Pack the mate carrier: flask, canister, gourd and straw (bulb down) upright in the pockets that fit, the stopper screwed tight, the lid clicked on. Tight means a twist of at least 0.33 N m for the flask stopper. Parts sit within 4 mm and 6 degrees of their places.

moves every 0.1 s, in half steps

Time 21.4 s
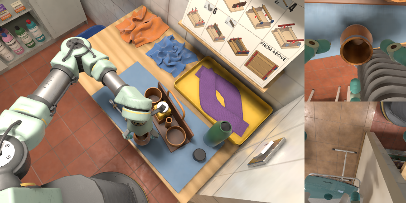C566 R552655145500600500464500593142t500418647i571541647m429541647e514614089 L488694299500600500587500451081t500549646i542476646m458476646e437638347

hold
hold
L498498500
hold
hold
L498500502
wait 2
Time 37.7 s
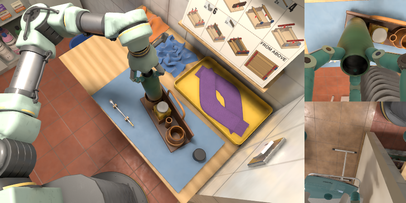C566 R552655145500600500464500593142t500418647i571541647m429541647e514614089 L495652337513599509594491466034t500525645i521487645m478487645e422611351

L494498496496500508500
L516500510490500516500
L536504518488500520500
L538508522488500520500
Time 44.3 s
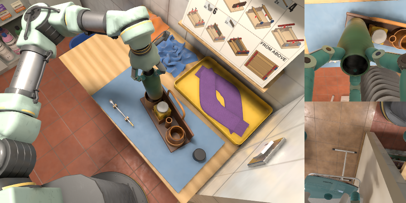C566 R552655145500600500464500593142t500418647i571541647m429541647e514614089 L496651338512599509594491466034t500525645i521487645m478487645e423610351

L480504488500500500500
L492498496496500506500
L514500508490500516500
L534504520488500520500
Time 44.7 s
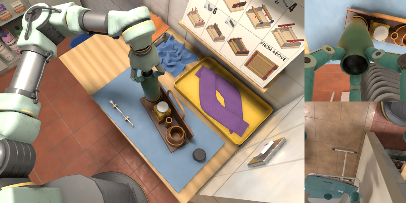C566 R551655145500600500464500593142t500418647i571541647m429541647e513614089 L495652338509599507594494467034t500525645i521487645m478487645e424610351

L538508522488500520500
L526506516492500514500
hold
hold
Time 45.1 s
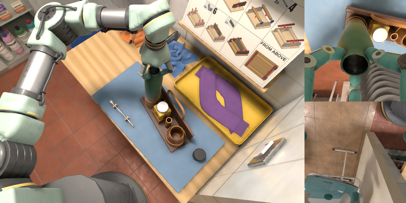C566 R552656145500600500464500593142t500418647i571541647m429541647e514614089 L501653340498600500594502467034t500525645i521487645m478487645e433608350

L494502502
hold
hold
L498508500
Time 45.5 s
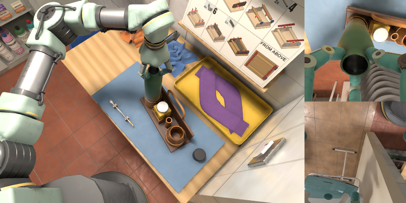C566 R552655145500600500464500593142t500418647i571541647m429541647e513614088 L500653341499600501594502467034t500525645i521487645m478487645e433608350

L498512500
hold
hold
hold
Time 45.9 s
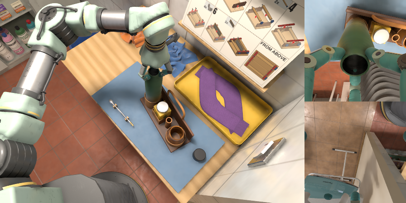C566 R552655145500600500464500593142t500418647i571541647m429541647e514614089 L500655341499600501594502467034t500525645i521487645m478487645e432609350

Lt499472485i465518476
hold
L498498498
L500512498
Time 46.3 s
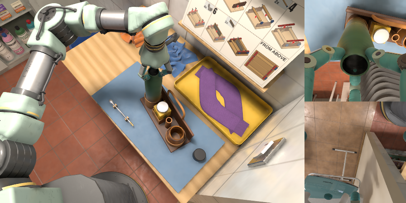C566 R552655145500600500464500593142t500418647i571541647m429541647e513614088 L500655341499600501594501467034t500525645i521487645m478487645e432609350

L500532500
L500558500502500498500e502540502
L500576500
L500572500
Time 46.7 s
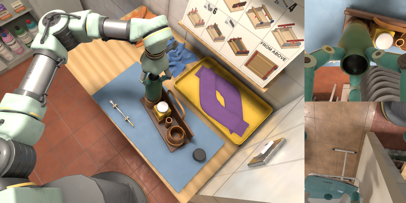C566 R552655145500600500464500593142t500418647i571541647m429541647e514614089 L501666341499600501594501467034t500525645i521487645m478487645e432615350

L500554500
L498528500
hold
hold
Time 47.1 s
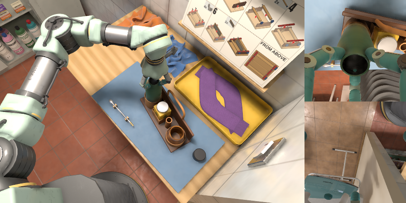C566 R552655145500600500464500593142t500418647i571541647m429541647e514614089 L501672341499600501594501467034t500525645i521487645m478487645e432619350

hold
hold
L498496500
hold
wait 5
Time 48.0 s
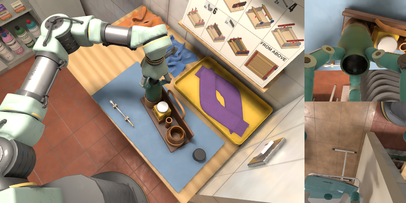C566 R552655145500600500464500593142t500418647i571541647m429541647e514614089 L500671341499600501594501467034t500525645i521487645m478487645e431619350

hold
L498498500500500500500t499480490i474513485m527516483
Lt500494498i492504497m509505497
Lt500501500i501500500m499500500
Lt500502500i502499500m499499500
